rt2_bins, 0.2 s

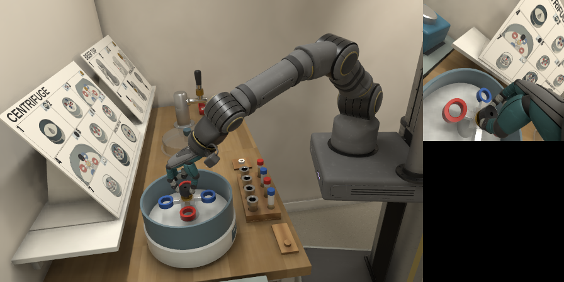R 522 364 144, 0 1 -100, 99 -13 0, 12, tips 12 21 104, 13 54 105, 6 37 53. Base. Camera 339 905 563, 17 -87 -47, -99 -15 -9

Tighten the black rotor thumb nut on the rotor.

0 128 127 128 126 127 124 254 128 128 128 128 128 128 128 128 128 128 128 128
